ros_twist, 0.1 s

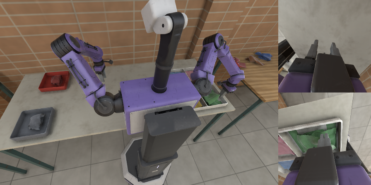R 181 -646 877, 0 0 -100, -100 3 0, 2. L 473 270 965, -17 -5 -98, 94 -29 -15, 44. Base. Camera -306 190 1667, 63 -17 -76, -23 -97 3

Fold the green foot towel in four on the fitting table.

right_twist: {linear: {x: 0.000, y: 0.000, z: 0.000}, angular: {x: 0.00, y: 0.00, z: 0.00}}
right_gripper: {position: 0.000}
left_twist: {linear: {x: 0.000, y: 0.000, z: 0.000}, angular: {x: 0.00, y: 0.00, z: 0.00}}
left_gripper: {position: 0.044}
cmd_vel: {linear: {x: 0.000, y: 0.000}, angular: {z: 0.00}}
